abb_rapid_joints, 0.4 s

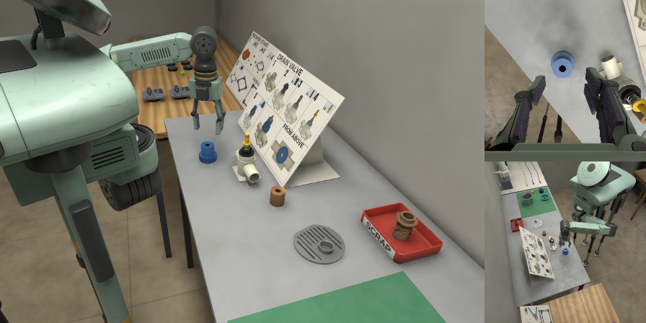R joints -95 108 62 123 59 102 -76, 530 159 124, 0 0 -100, 64 -77 0, 60. Torso joints 583. Base. Camera 58 -619 611, 51 65 -56, 80 -60 2
MoveAbsJ [-94.5,107.8,62.1,122.7,59.2,102.1,-75.8], vmax, fine, tool0;
g_MoveTo 60.0;
Set_torso [583.1];
Set_base [0.0,0.0,0.0];

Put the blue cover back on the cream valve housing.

MoveAbsJ [-95.8,105.8,65.2,125.5,62.4,99.9,-75.4], vmax, fine, tool0;
Set_base [0.0,0.2,0.0];
